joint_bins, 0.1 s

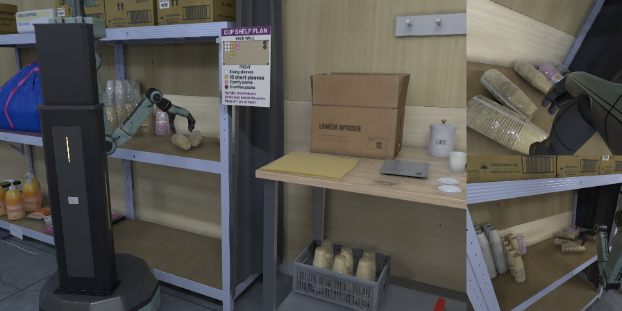R joints 62 1 137 13 -91 8, 365 -368 951, 31 -2 -95, 48 -86 18, 68, tips 15 12 148, 27 102 150, 5 97 150, -16 94 146. Torso joints 603. Base. Camera -1814 -900 1326, 97 11 -23, 11 -99 -1

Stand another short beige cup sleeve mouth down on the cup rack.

127 124 122 127 138 127 177 128 126 127 129 130 128 128 131 128 128 131 128 128 128 128 128
